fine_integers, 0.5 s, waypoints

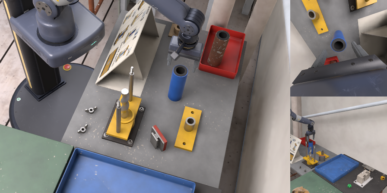R 544 203 941, -1 -1 -100, -87 -49 1, 82. Base. Camera 1044 -571 2080, -36 42 -83, 70 72 6
54358,20299,94136,27083,-15783,-27,8187,0,0,0

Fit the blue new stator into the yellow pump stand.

54350,20439,87085,27083,-15784,-32,8187,3,-1,1
